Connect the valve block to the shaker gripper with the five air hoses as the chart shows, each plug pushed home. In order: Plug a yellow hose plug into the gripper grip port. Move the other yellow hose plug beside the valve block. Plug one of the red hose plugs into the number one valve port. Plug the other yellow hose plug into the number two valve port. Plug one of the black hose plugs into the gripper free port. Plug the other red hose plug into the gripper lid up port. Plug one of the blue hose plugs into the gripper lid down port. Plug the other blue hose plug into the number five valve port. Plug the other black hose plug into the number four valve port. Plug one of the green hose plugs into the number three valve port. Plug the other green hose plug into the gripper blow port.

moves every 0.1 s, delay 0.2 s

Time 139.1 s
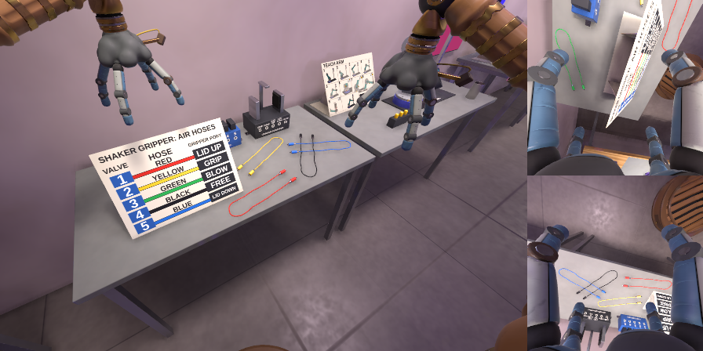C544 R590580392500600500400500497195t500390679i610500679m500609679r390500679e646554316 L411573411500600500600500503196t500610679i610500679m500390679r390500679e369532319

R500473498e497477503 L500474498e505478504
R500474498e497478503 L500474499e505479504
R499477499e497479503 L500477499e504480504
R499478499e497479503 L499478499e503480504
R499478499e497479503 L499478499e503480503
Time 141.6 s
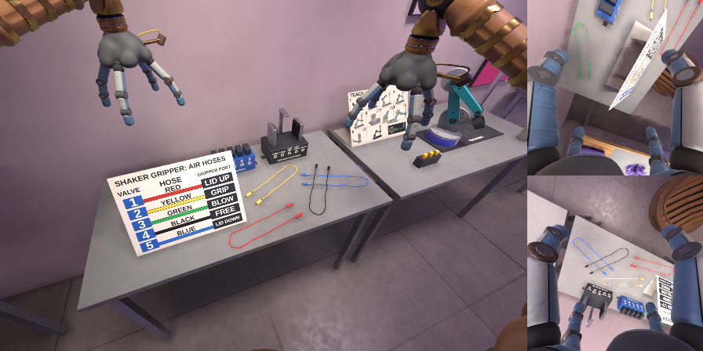C544 R590580392500600500400500497195t500390679i610500679m500609679r390500679e645554312 L411573411500600500600500503196t500610679i610500679m500390679r390500679e368532320

B543451547
B542453545
B539456543
B535459539
B531463535
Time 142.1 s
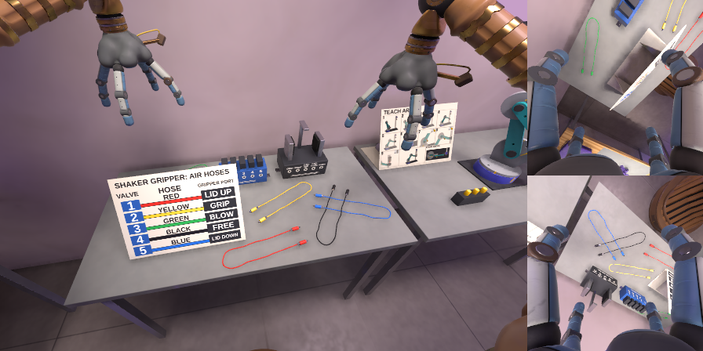C544 R589580392500600500400500497195t500390679i610500679m500609679r390500679e645554311 L411573411500600500600500503196t500610679i610500679m500390679r390500679e367532319

B527469529
B521476523
B515483517
L497499497 B508490510
hold
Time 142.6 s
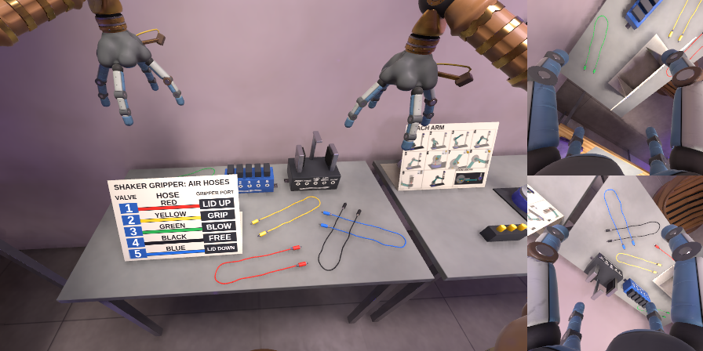C544 R589580391500600500400500497195t500390679i610500679m500609679r390500679e645554313 L411573410500600500600500503196t500610679i610500679m500390679r390500679e367532318

hold
hold
R500500500
hold
hold
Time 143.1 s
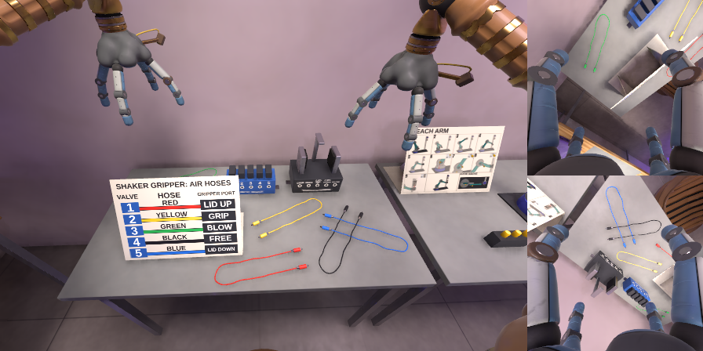C544 R590580392500600500400500497195t500390679i610500679m500609679r390500679e647554316 L411573411500600500600500503196t500610679i610500679m500390679r390500679e369532320

hold
hold
hold
hold
R495505498500499500500t500504500i496500500m500496500r504500500e499495500
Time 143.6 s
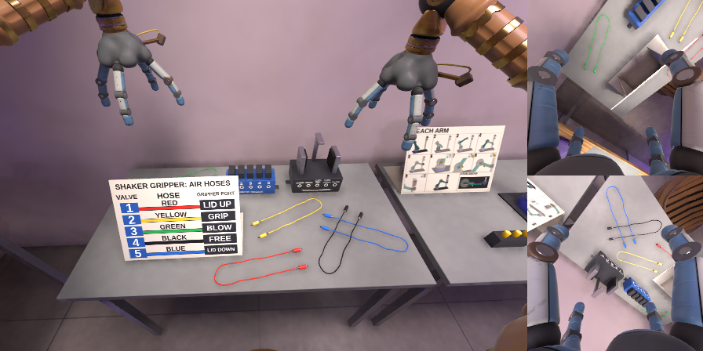C544 R590580392500600500400500497195t500390679i610500679m500609679r390500679e646554316 L411573411500600500600500503196t500610679i610500679m500390679r390500679e368532319

R490513496500497500500t500510500i491500500m500491500r509500500e501489497
R485519494500496500500t500512500i489500500m500489500r511500500e502486495
R480524492500495500500t500510500i489500500m500489500r511500500e501484495
R477527492501495500500t500506500i490500500m500489500r511500500e499483497
R476527493501495501500t500505500i490500500m500489500r510500500e497484499
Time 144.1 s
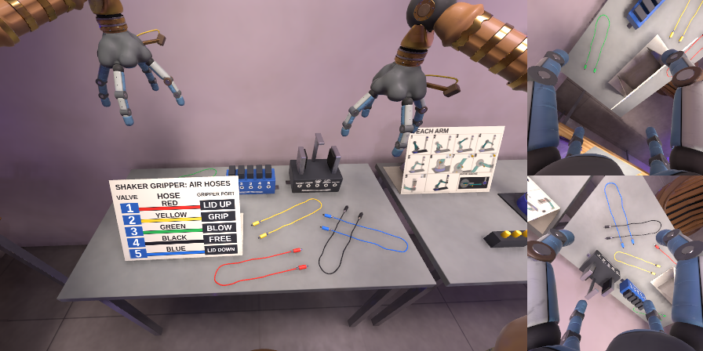C544 R583589390501600500400501491174t500403679i597500679m500597679r403500679e647548313 L411573411500600500600500503196t500610679i610500679m500390679r390500679e368532319

R478527493500494501500t500505500i490500500m500489500r510500500e495496504
R478527493500494501500t500507500i489500500m500489500r511500500
R477527494500495501500t500508500i489500500m500489500r511500500
R476527495500495501500t500508500i489500500m500489500r511500500e492515514
R477526495500494500500t500508500i489500500m500489500r511500500
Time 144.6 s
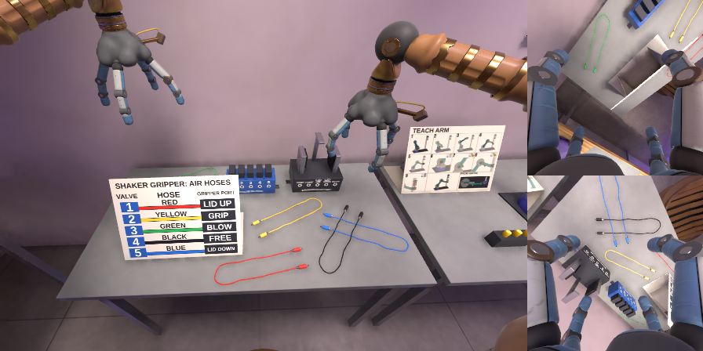C544 R572602387500600500402500481150t500412679i583500679m500582679r418500679e646545314 L411573411500600500600500503196t500610679i610500679m500390679r390500679e369532319

R478525494500494500500t500508500i489500500m500489500r511500500
R477526493501494501500t500509500i489500500m500488500r511500500
R477527493501495501500t500509500i488500500m500488500r512500500e490515513
R477526493500495500500t500509500i488500500m500488500r512500500
R478526492500494500500t500511500i487500500m500487500r513500500
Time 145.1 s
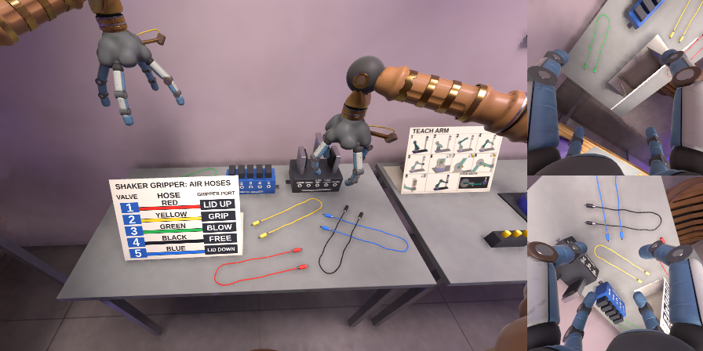C544 R559618385500600500404500471119t500426679i566500679m500564679r434500679e643554320 L411573411500600500600500503196t500610679i610500679m500390679r390500679e369532319

R479527492500494501500t500512500i487500500m500487500r513500500
R479527493501495501500t500512500i487500500m500487500r513500500
R478527493501495500500t500513500i487500500m500487500r513500500e486513513
R478526493500494500500t500513499i487500499m500487499r513500499
R483520495500495500500t500513499i487500499m500492499r513500499
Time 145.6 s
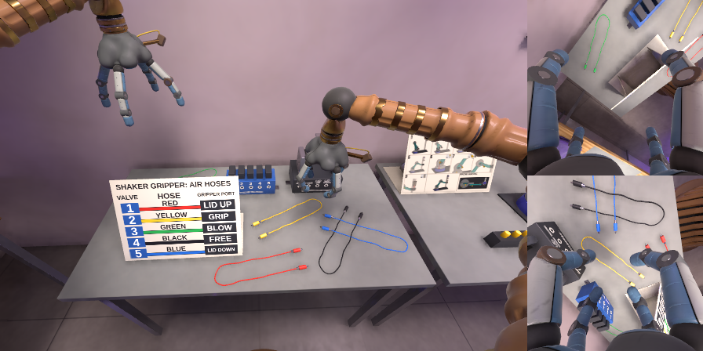C544 R547634381500600500408500461082t500443679i546500679m500545679r454500679e637563326 L411574411500600500600500503196t500610679i610500679m500390679r390500679e368532319

R488515497t500512500i494500500m500494500r506500500
R494507497501499501500t500511500i495500500m500496500r505500500
R499502498t500505500i499500500m500499500r501500500
Rt500507497i486500495m500486495r514500495
Rt500502500i499500500m500498500r501500500
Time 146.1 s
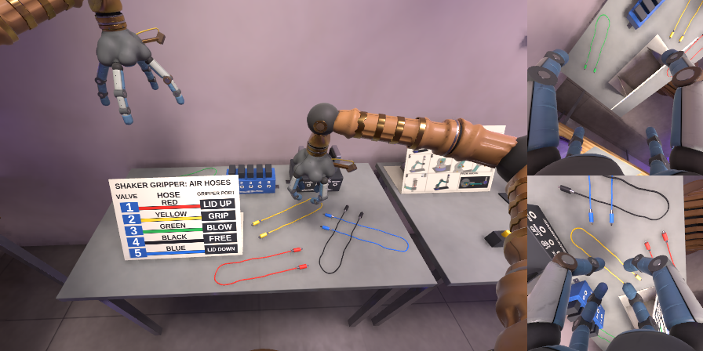C544 R540642379500600500411500455051t500463679i533500679m500533679r467500679e633567331 L411573411500600500600500503196t500610679i610500679m500390679r390500679e369531319

R500499499t500503501m500501501
hold
R500498498t500507497i489500495m500489495r511500495
Rt500501500i501500500m500501500r499500500
hold
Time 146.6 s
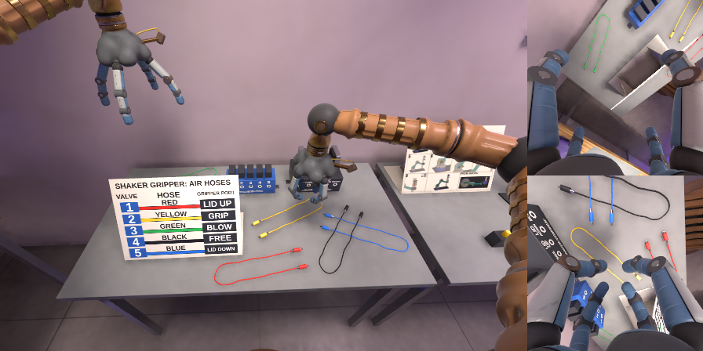C544 R540642379499600500411500455043t500468679i531500679m500531679r470500679e633567331 L411573411500600500600500503196t500610679i610500679m500390679r390500679e369531319

hold
R495504499500497500500
R489510500500493500500
R482516501500489501500
R478519503500487502500e481512513
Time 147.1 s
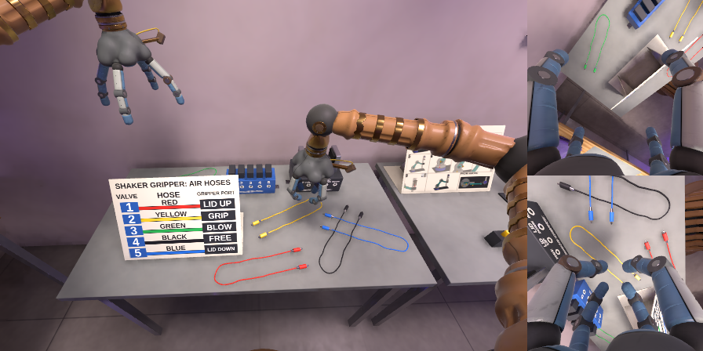C544 R538643379499600500412500452043t500469679i531500678m500531678r469500678e632567331 L411573411500600500600500503196t500610679i610500679m500390679r390500679e369531319

R475520503500486502500
R474520501500486502500
R475521500500486502500
R475521500501485502500
R475521501501485502500
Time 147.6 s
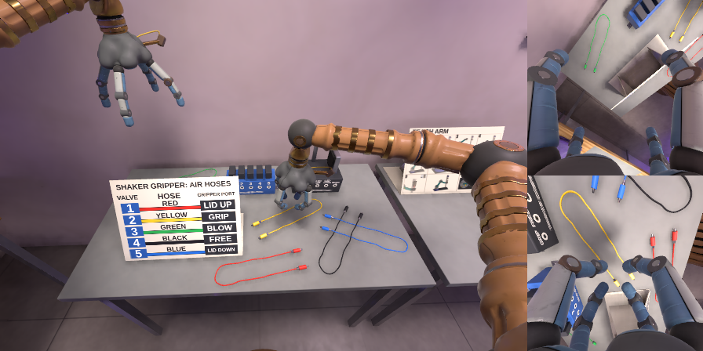C544 R525656381497600498427497431043t500469679i531500678m500531678r469500678e623575337 L411574411500600500600500503196t500610679i610500679m500390679r390500679e369532319

R476520502500486502500e478511511
R476519502500486502500
R476519501501486502500
R475520501501486502500
R476521502500487502500
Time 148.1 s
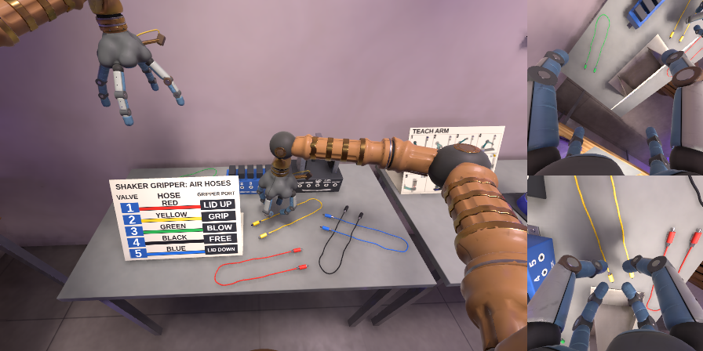C544 R511667382494600497450494414043t500469679i531500678m500531678r469500678e611582343 L411573411500600500600500503196t500610679i610500679m500390679r390500679e369532319

R481517502500489502500
R487511502501492501500
R494505500501496501500
hold
hold
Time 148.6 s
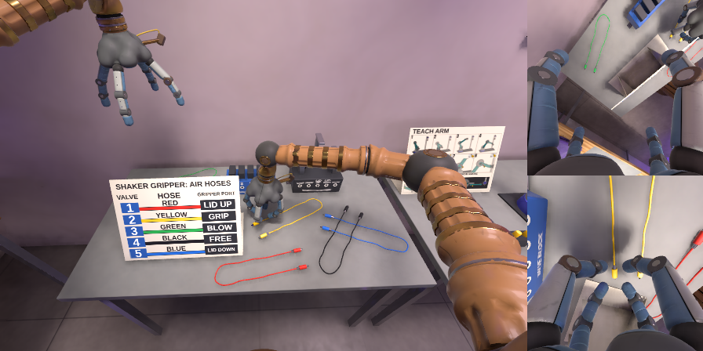C544 R500676383493600495469493405043t500469679i531500678m500531678r469500678e601588347 L411574410500600500600500503196t500610679i610500679m500390679r390500679e369532319

hold
hold
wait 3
R502499499
hold
hold
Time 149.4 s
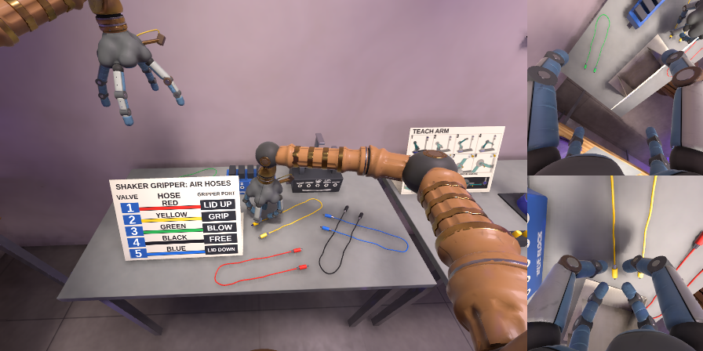C544 R500676383492600495469493405043t500469679i531500678m500531678r469500678e601589347 L411573411500600500600500503196t500610679i610500679m500390679r390500679e369532319

hold
R501507500500500501500e498503500
R501515500500500502500
R501519499499500502500
R501518499499500502500
R501511499
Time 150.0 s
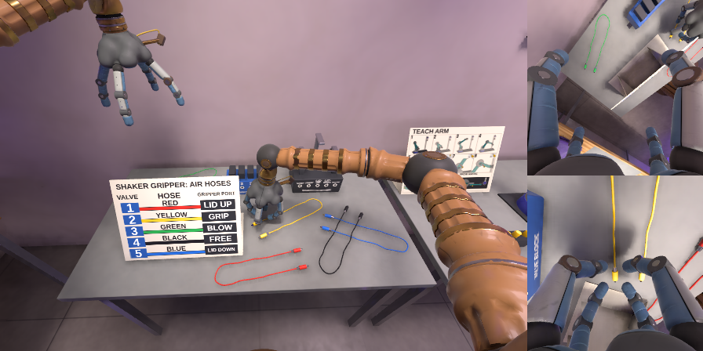C544 R500680384491599495469493405043t500469679i531500678m500531678r469500678e601591346 L411574411500600500600500503196t500610679i610500679m500390679r390500679e369532319

hold
hold
hold
hold
hold
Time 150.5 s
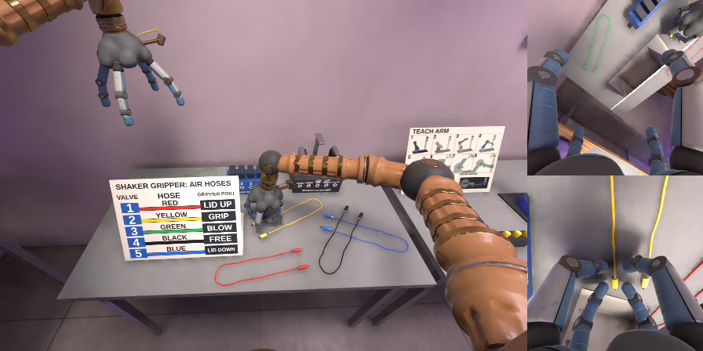C544 R500685383490599494469491405043t500469679i531500678m500531678r469500678e601594345 L411574410500600500600500503196t500610679i610500679m500390679r390500679e369532319

R500500499
R500501498
R500502498
R500502499
R500502499
R500502498
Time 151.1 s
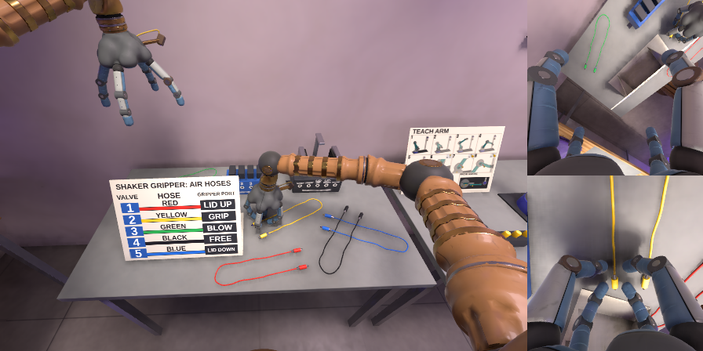C544 R500686383490599494469491405043t500469679i531500678m500531678r469500678e601595345 L411574411500600500600500503196t500610679i610500679m500390679r390500679e369532319

R500502498
hold
R501501499
R501502499501500501500
R500502499
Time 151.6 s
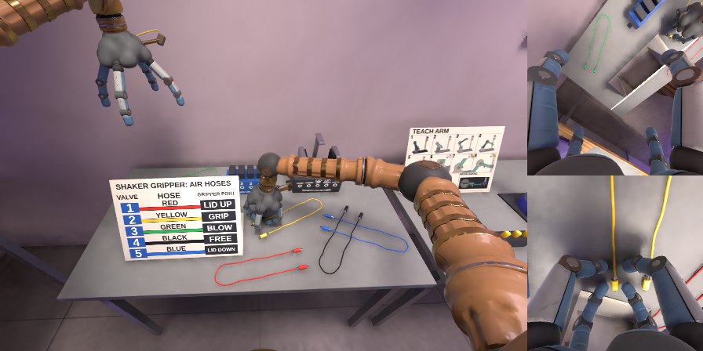C544 R500687383490599494469491405043t500469679i531500678m500531678r469500678e600596345 L411574411500600500600500503196t500610679i610500679m500390679r390500679e369532319

R501499499500500500500
hold
hold
hold
hold
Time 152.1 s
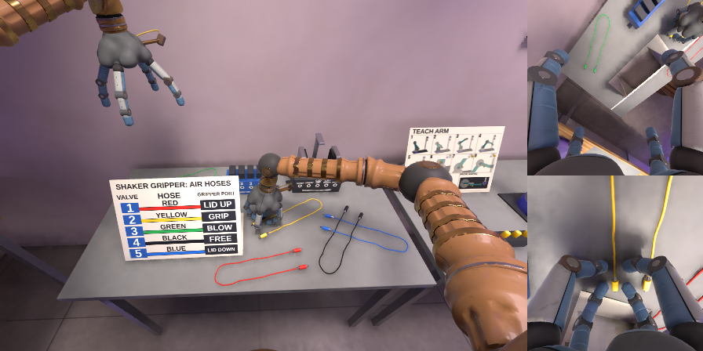C544 R500688383489599495469492405043t500469679i531500678m500531678r469500678e601596345 L411574411500600500600500503196t500610679i610500679m500390679r390500679e369532319

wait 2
R501501499
R500503499t500499500
R500504498
R500503498t500498501
Ri501500501
hold
Rt500498502
hold
Rt500497502
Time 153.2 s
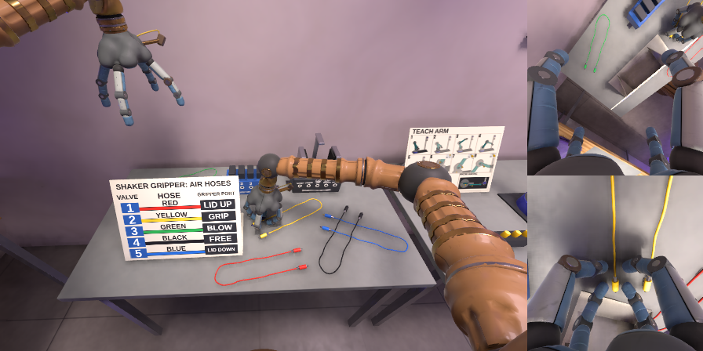C544 R500688384490599495469492405043t500469678i531500678m500531678r469500678e600596345 L411574411500600500600500503196t500610679i610500679m500390679r390500679e369532319

R501503498499500501500
Ri502500501
hold
Rt500504501i496500501m500496501r504500501
R500502498t500510500i490500500m500490500r510500500
R500501498t500505499i496500499m500495499r504500499
R501500499t500509496i487500494m500487494r513500494
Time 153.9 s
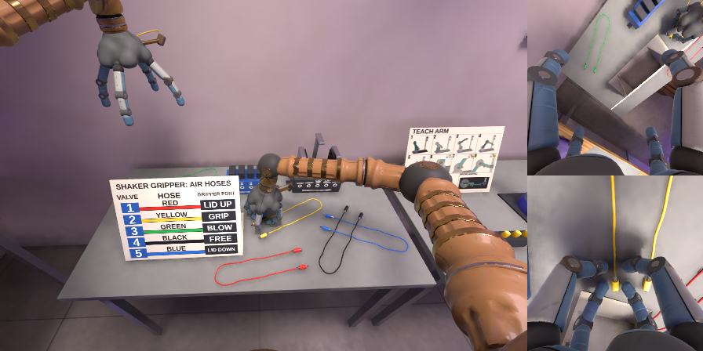C544 R500688384489599495469492405035t500474679i527500679m500528679r472500679e601596345 L411574411500600500600500503196t500610679i610500679m500390679r390500679e369532319

Rt500513493i480500489m500480489r520500489
R501499499t500515493i478500489m500479489r522500489
Rt500509495i486500493r515501492
R501499499i493500496m496487493
hold
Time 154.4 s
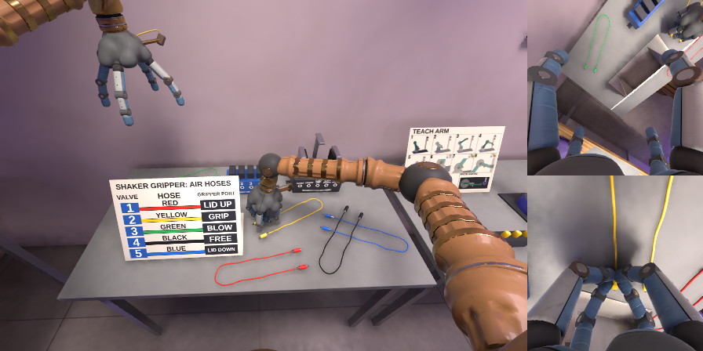C544 R500688383489599495469491405008t500488673i509500671m504515674r486496673e601596345 L411574411500600500600500503196t500610679i610500679m500390679r390500679e369532319

hold
Rt500504498
hold
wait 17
R501497499
R501495499
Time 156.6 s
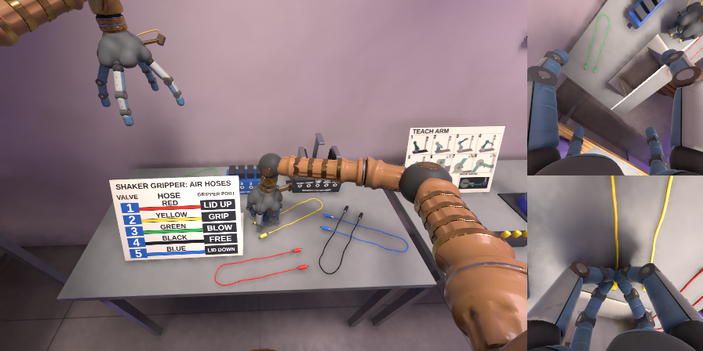C544 R500688383489599495469491405008t500487673i509500671m504515674r486496673e601596345 L411574411500600500600500503196t500610679i610500679m500390679r390500679e369532319

R500493499
R500492499
R501491499
R502491499
R502491499
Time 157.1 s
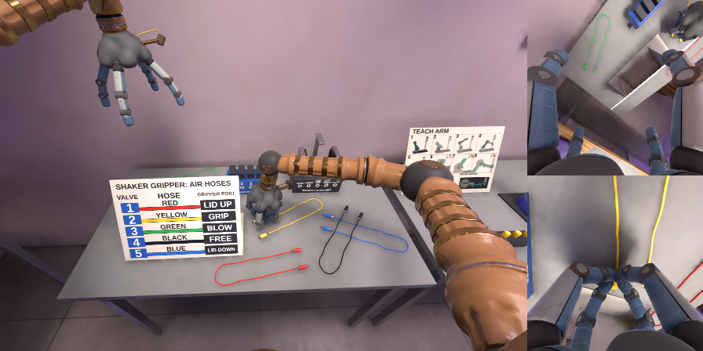C544 R500685383489599495469491405008t500487673i509500671m504515674r486496673e601595345 L411574411500600500600500503196t500610679i610500679m500390679r390500679e369532319

R501492499
R501493499
R501494499
hold
hold
